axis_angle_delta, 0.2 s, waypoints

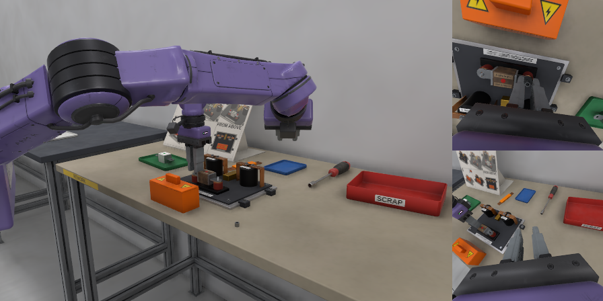R 697 -273 205, 49 65 -58, 80 -60 0, 22. L 591 20 67, 1 0 -100, -31 95 0, 17. Base. Camera 187 -936 381, 45 86 -25, 88 -47 -2

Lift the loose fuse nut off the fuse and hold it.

right position: 0.0 0.0 0.0
left position: 0.0 0.0 0.0; rotation: 0.41 0.91 -0.05 0.5; gripper: 0.0
base: 0.0 0.0 0.0
